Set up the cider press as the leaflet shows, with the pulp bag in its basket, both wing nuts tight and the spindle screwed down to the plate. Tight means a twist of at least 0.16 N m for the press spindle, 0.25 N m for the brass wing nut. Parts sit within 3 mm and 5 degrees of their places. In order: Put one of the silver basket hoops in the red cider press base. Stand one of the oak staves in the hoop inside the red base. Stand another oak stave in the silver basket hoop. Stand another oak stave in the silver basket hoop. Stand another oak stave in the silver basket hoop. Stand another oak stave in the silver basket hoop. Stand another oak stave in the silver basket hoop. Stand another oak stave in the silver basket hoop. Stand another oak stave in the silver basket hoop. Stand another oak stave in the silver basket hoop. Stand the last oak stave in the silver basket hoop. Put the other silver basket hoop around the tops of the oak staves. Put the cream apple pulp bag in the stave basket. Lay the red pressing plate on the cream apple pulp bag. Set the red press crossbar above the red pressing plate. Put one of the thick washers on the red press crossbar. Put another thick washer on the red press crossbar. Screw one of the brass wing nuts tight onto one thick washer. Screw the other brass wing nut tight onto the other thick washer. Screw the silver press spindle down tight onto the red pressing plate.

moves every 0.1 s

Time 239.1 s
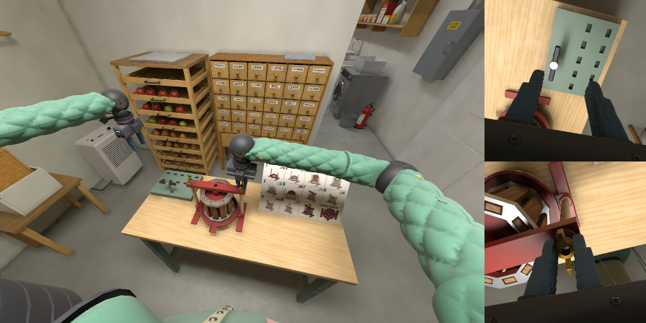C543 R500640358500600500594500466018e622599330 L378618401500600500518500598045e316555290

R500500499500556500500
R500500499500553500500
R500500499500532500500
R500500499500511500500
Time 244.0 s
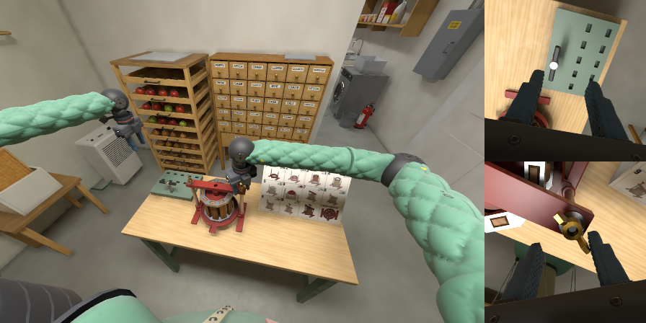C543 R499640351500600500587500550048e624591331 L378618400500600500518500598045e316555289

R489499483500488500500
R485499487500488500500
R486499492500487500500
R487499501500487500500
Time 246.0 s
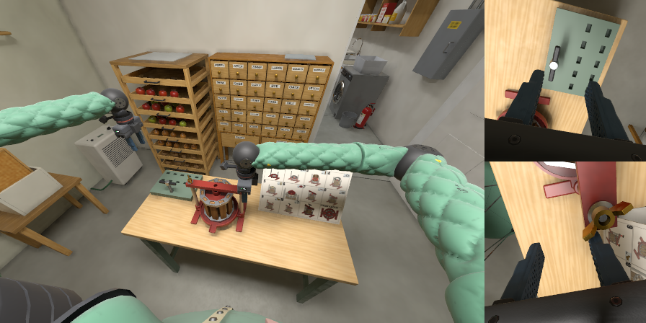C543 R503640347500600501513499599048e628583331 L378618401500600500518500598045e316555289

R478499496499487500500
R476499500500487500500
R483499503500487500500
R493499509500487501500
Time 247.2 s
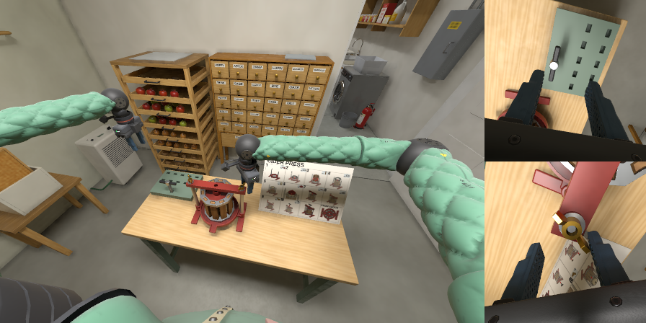C543 R506641357500600500456500590048e629578331 L379618401500600500518500598045e316555290

R484498501
R476498502
R485499500
hold
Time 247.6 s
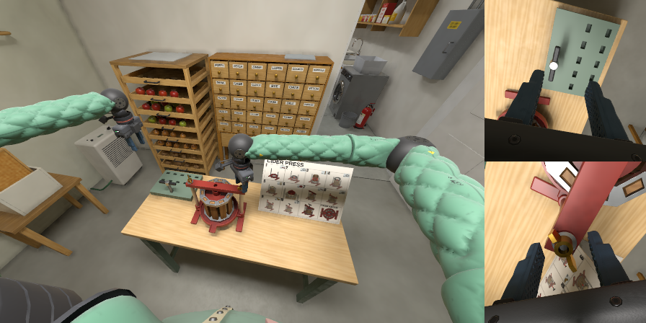C543 R499641358500600500452500588048e623578335 L378618401500600500518500598045e316555289

hold
hold
hold
hold
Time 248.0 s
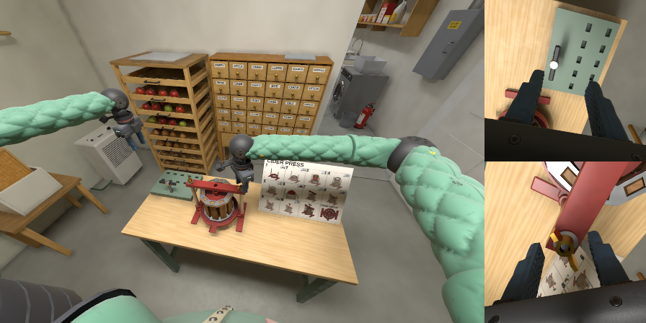C543 R499641358500600500452500588048e623578335 L379618401500600500518500598045e316555290

R500498499
hold
hold
hold
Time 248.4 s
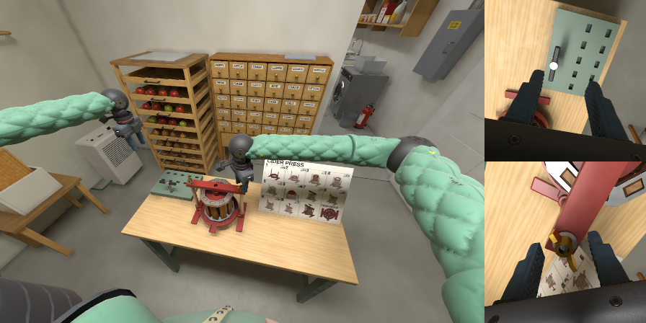C543 R499640358500600500452500588048e624578335 L378618401500600500518500598045e316555289

hold
R501499498500500500460
R501499498500500500460
R501499499500500500460
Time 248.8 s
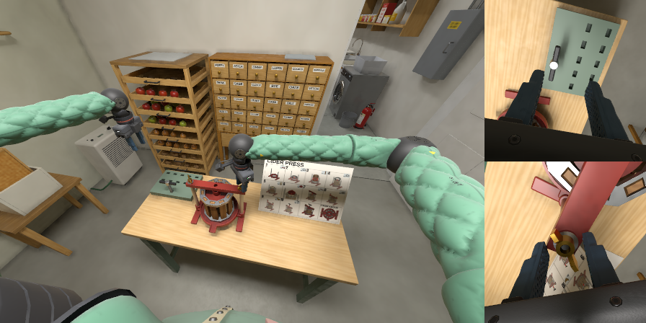C543 R499641357500600500452500588037e623578335 L378618401500600500518500598045e316555290

R500498499500500500474
hold
hold
R501498499500512500500e496500502
R501498499500533500500
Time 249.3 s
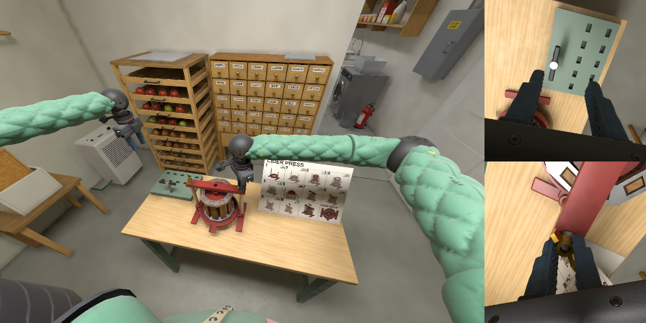C543 R499641357500600500458500591017e623578335 L378618401500600500518500598045e316555290

R501498499501549500500
R500498499501554500500
R500498499501553501500
R500498499501553501500
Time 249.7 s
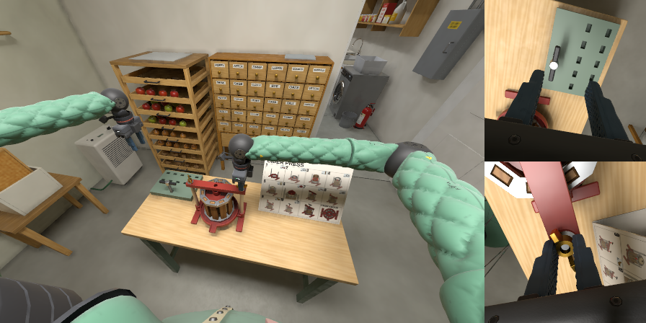C543 R499641357500600500532500595017e623584333 L378618400500600500518500598045e316555289

R500498499500554500500
R500498499500555500500
R500498499501555500500
R500498499501555500500
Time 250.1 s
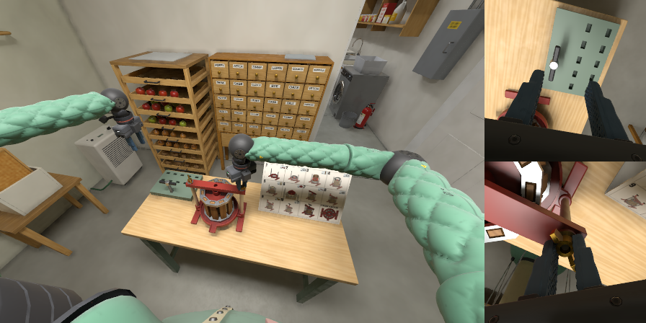C543 R499641357500600500591500542017e623591332 L378618401500600500518500598045e316555289

R500498499501554500500
R500498499501554501500
R500498499500549501500e496515497
R500498498500538500500
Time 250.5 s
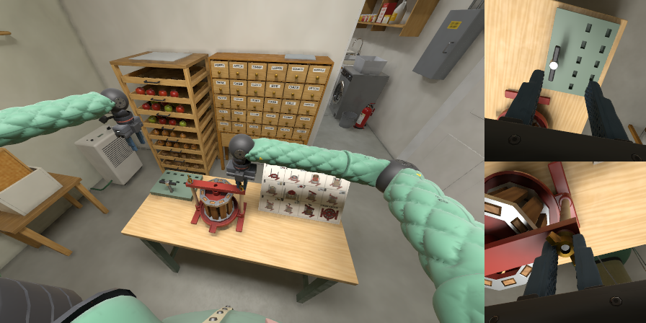C543 R499641357500600500595500468018e622597330 L378618400500600500518500598045e316555289

R500498499500526500500
hold
R500498499500505501500
hold
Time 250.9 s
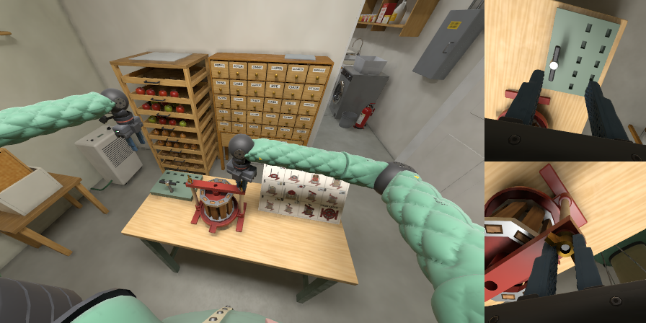C543 R499641358500600500586500448018e622599330 L378618401500600500518500598045e316555290

hold
R500498499500502500527
hold
hold
hold
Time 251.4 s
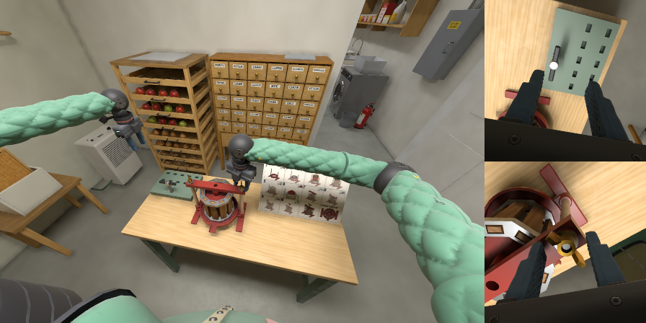C543 R499641358501600500585500447045e621599330 L378618401500600500518500598045e316555290

hold
R502499498
R502491500 L507504497
R502477503 L516515493
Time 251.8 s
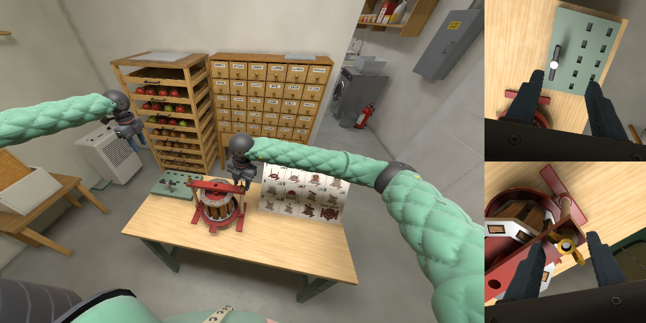C543 R499638358500600500585500447045e622599330 L380620400500600500518500598045e316555290

R503472515 L523527491
R505479533 L526536490
R507485546 L525542490e507506517
R507487550 L522544491e509506519
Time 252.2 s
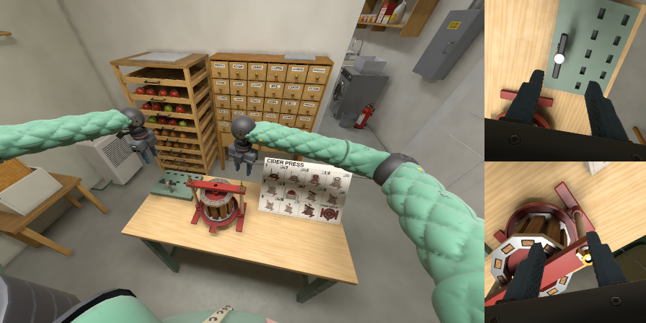C543 R501631371500600500585499447045e620592333 L389634397500600500518500598045e318558294

R507487551 L519545493
R507487549 L515546494
R508487549 L511546494
R508486549 L508544495
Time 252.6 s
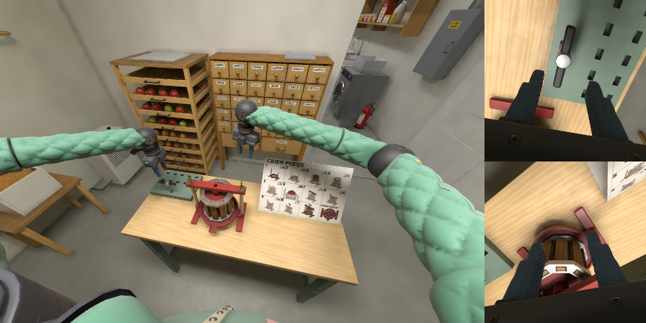C543 R504625395500600499585499447045e616586336 L396658394500600500518500598045e321562299

R507487549 L505537497
R507487551 L503529498e509507516
R508488549 L501517498
R507489545 L500505499
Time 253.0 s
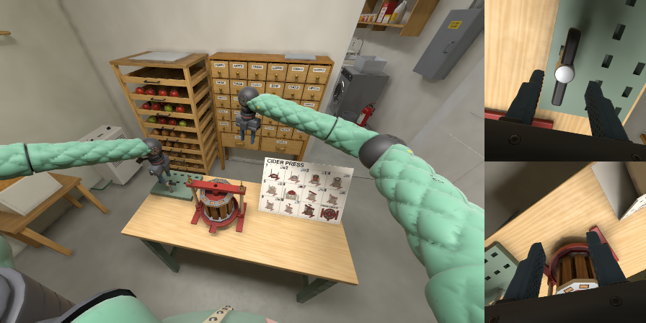C543 R507621417500600499585499447045e609581340 L397669394500600500518500598045e323564302

R506489538
R504491527 L501497498
R504494517 L501498498
hold
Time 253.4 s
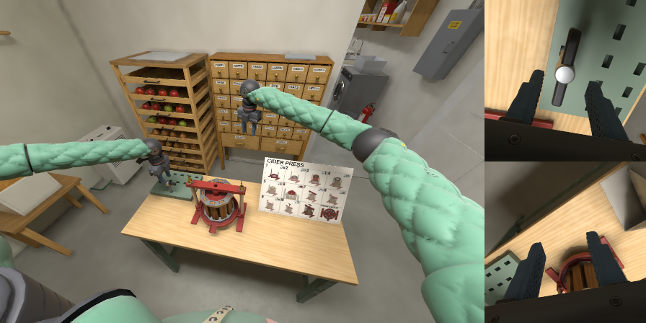C543 R509618428500600499585499447045e603576343 L397669393500600500518500598045e323565302

hold
hold
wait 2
L500498499
hold
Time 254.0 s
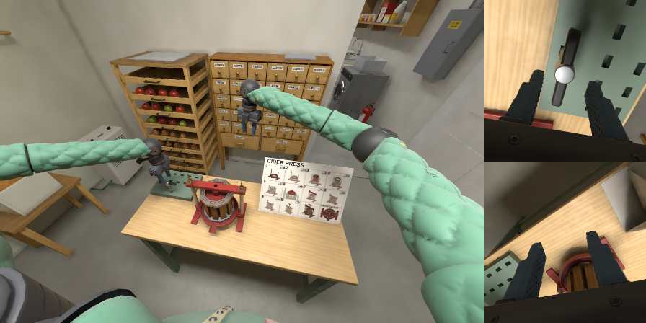C543 R509618428500600500585500447045e603576343 L397669394500600500518500598045e323565302

L500498498
hold
hold
L500507499
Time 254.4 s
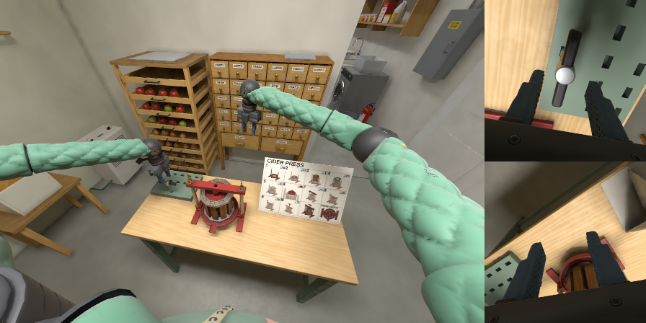C543 R509618428500600500585500447045e603576343 L397669393500600500518500598045e323565302

L499516499
L499518498500501500500
L500514498
L501510499
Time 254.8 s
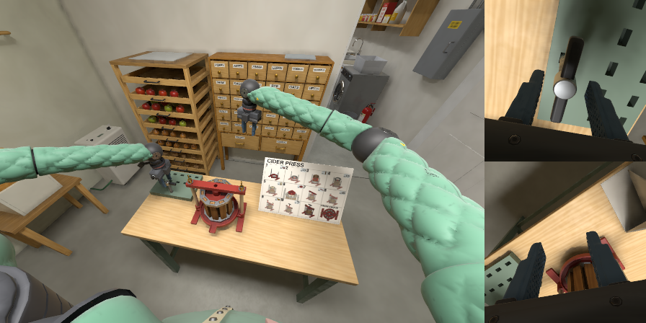C543 R509618428500600500585500447045e603576343 L396676393501600500519500598045e324567303

L501508498
L501504498
hold
hold
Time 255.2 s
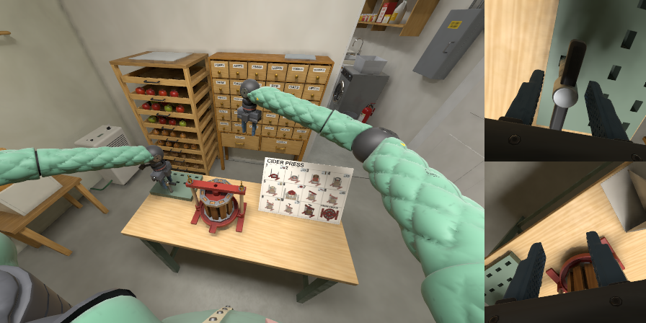C543 R509618428500600500585500447045e603576343 L396679393500600500519500598045e324568304

L501498499501500501460
L501498499501500501460
L501498499500500500460
hold
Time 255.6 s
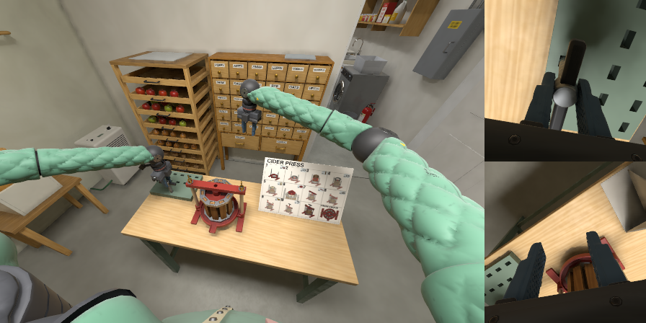C543 R509618428500600500585500447045e603576343 L396679393500600500519500598023e324568304

hold
hold
L501493499
L501483499
L500477499
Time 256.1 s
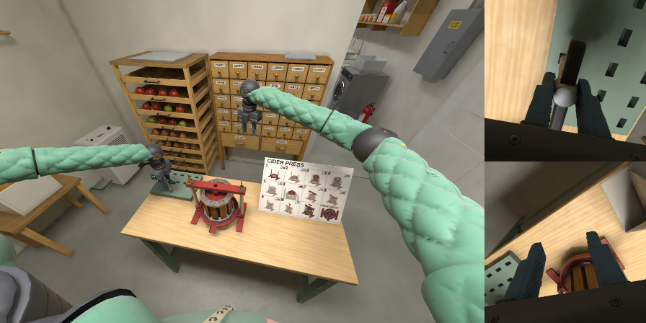C543 R509618428500600500585500447045e603576343 L396675393500600500519500598023e324567303

L500477498
L501483498
hold
R501499499
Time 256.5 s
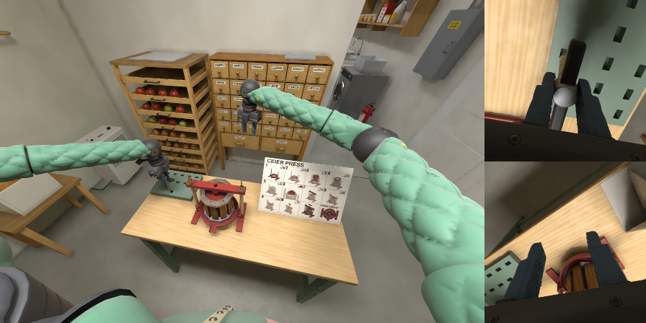C543 R509618428500600500585500447045e603576343 L396670393500600500519500598023e322566302

L501498499
hold
L501488499
L501472498e501492503
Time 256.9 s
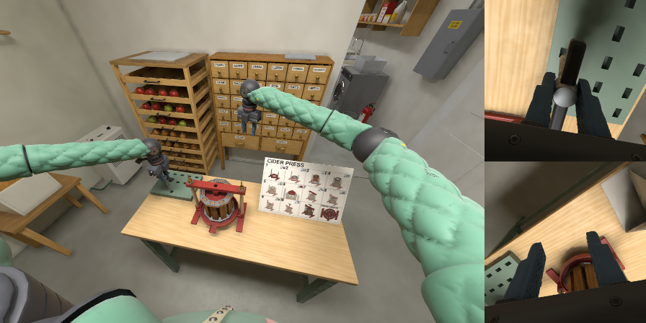C543 R509618428500600500585500447045e603576343 L396667393500600500519500598023e322565301

L502458498
L505449497
L508446496
L511447494
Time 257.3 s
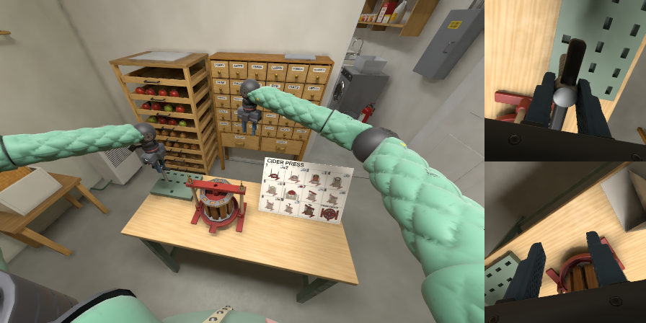C543 R509618428500600500585500447045e603576343 L398647393500600501519499598023e320560297

L515449493
L519448492
L524452489e505490512
L529456487e508489514
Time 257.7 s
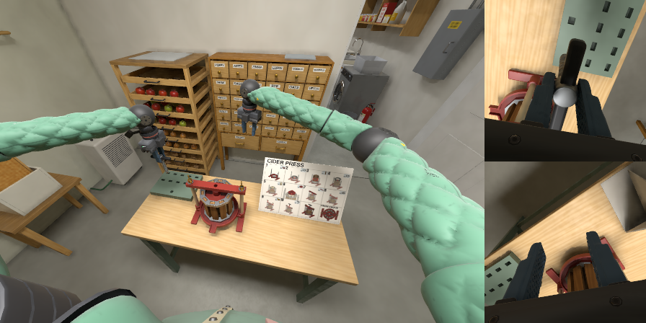C543 R509618428500600500585500447045e603577343 L407627389500600500519500598023e320557296

L535459485
L539464483
L542470482
L545476481
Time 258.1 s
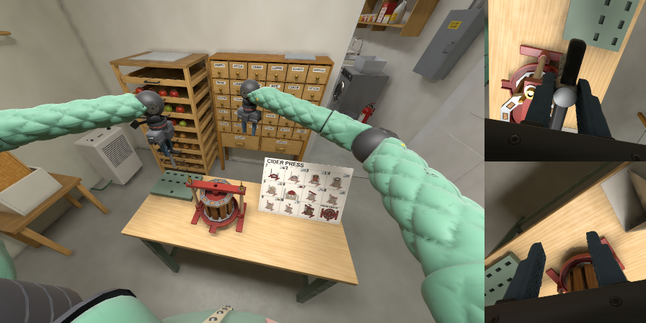C543 R509618428500600500585500447045e603576343 L423613382500600500519500598023e323553303

L547481480e518494530
L548485479e521491532
L549488478
L549490478
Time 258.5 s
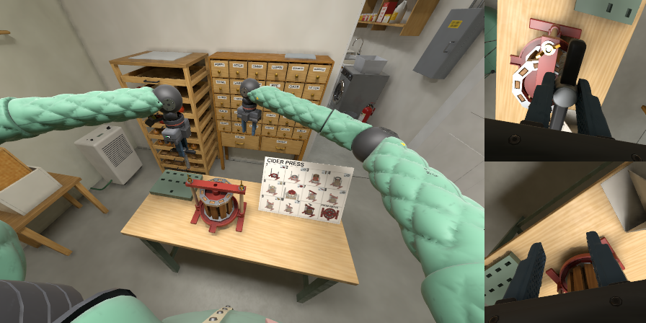C543 R509617428500600500585500447045e603576343 L441607374500600500519500598023e330549314

L549493479
L549496479e530497537
L546503479e531497535
L542512481
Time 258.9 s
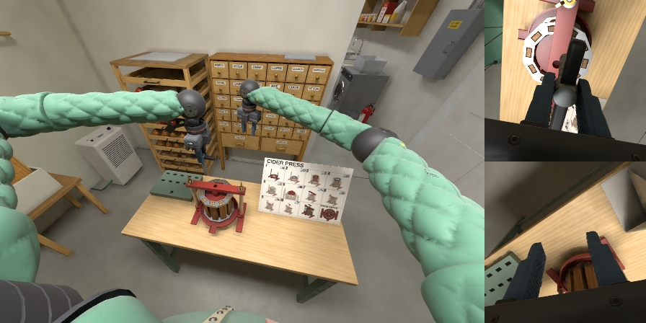C543 R508618428500600500585500447045e602576343 L463608365500600500519500598023e341547328

L531519486
L516519493
L505514496
L501506497
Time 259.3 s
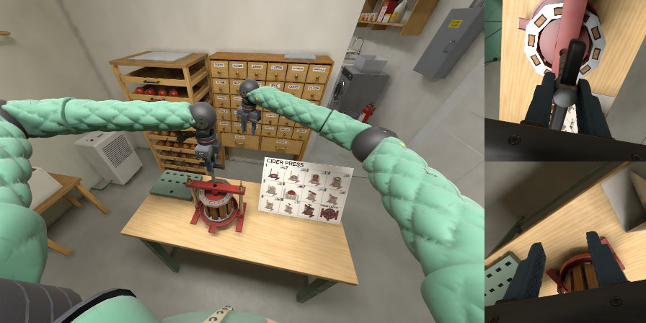C543 R508618428500600500585500447045e602576343 L469616362500600500519500598023e347551334

hold
hold
hold
hold
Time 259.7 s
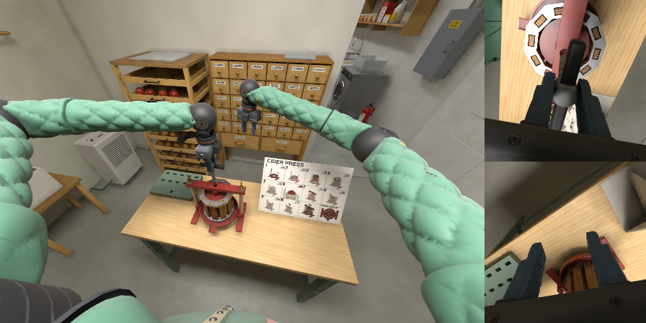C543 R508618428500600500585500447045e602576343 L469616362500600500519500598023e347551335

hold
L501498499
hold
hold
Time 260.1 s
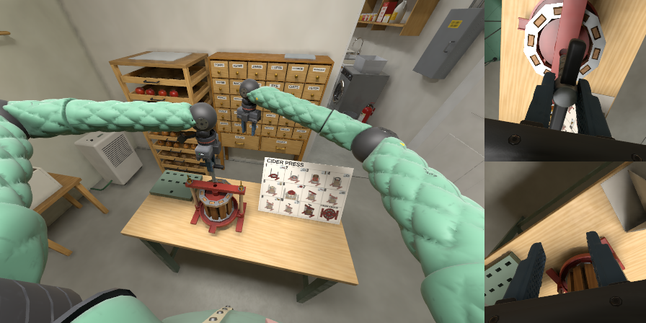C543 R508618428500600500585500447045e602576343 L469616362500600500519500598023e347551335

L502498498
hold
hold
L501501499
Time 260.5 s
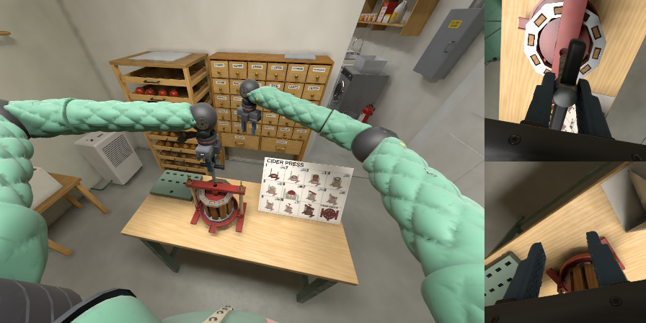C543 R508618428500600500585500447045e602576343 L470616362500600500519500598023e347551335

L500504498
L500506498
L501506498
L501506498
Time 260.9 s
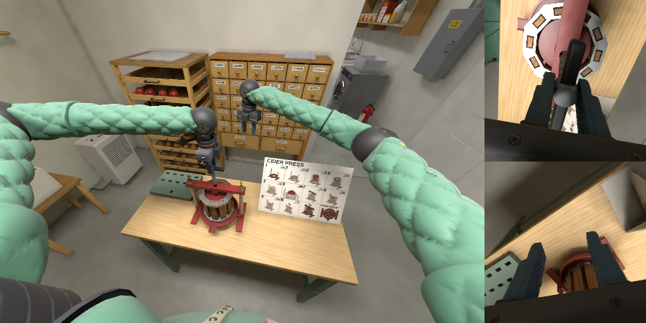C543 R508618428500600500585500447045e602576343 L469620362500600500519500598023e347552335

L501506499
L501506499
L501505498
L501503498
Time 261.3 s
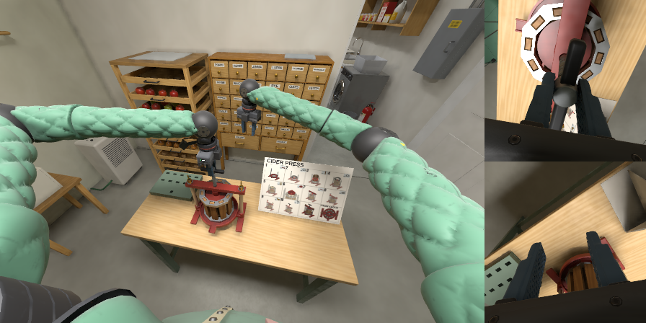C543 R508618428500600500585500447045e602576343 L469623362500600500519500598023e347554335

L501500499500504500500e504499503
L501499499500523500500e504500503
L501499499500543500500
L500499499500553500500e503502502
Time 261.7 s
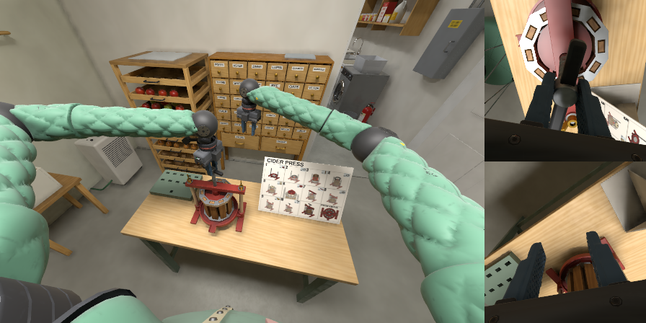C543 R508617428500600500585500447045e602576343 L469622362500600500559500581023e347553335

L500500499500555500500
L500500499500555500500e502499502
L500500499500555500500
L500500499500554500500
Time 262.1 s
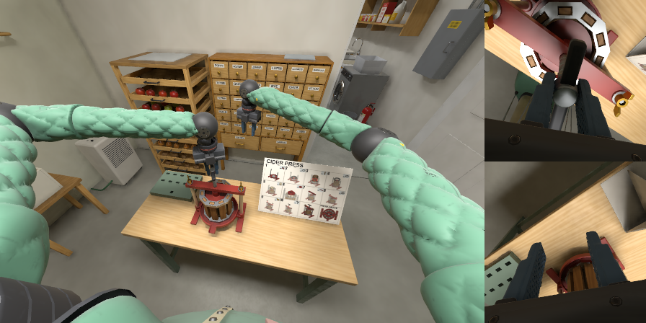C543 R508618428500600500585500447045e602576343 L469624362500600500599500513023e347553336

Re493503502 L500499499500552500500e503500503
L500499499500533500500
L500499499500512500500
hold
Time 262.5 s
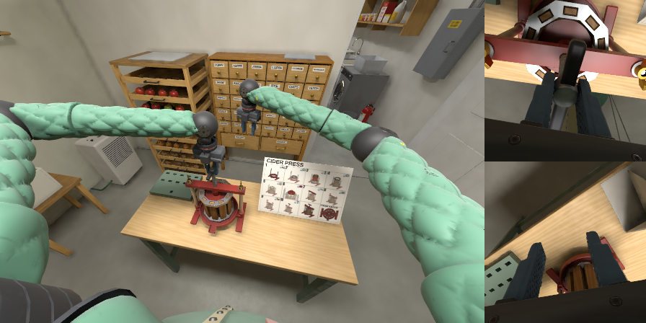C543 R508618428500600500585500447045e602576343 L470623362500600500597500474023e347552336

hold
L500500499500500500540
L500500499500500500540
L500500499500500500540
L500500499500500500540
L501498499501500500536
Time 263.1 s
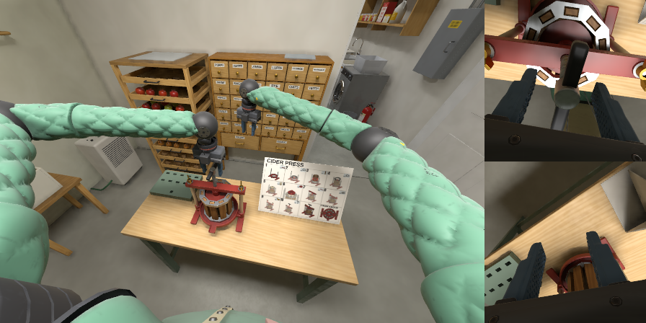C543 R508618428500600500585500447045e602576343 L469624363500600500596500474066e348552335

hold
hold
hold
L498498497
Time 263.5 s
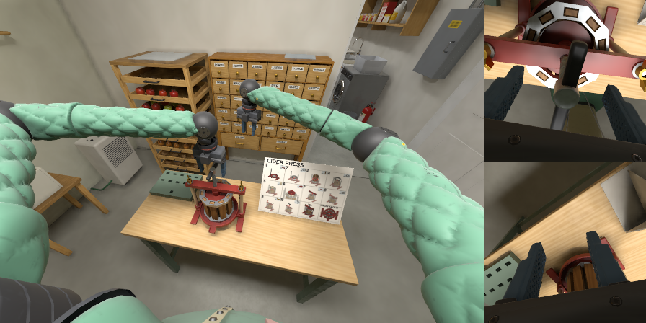C543 R508618428500600500585500447045e602576343 L470623362500600501596500474084e348552335

L483498489
L467497482500499500500
L462497484500493500500
L466498493500486500500
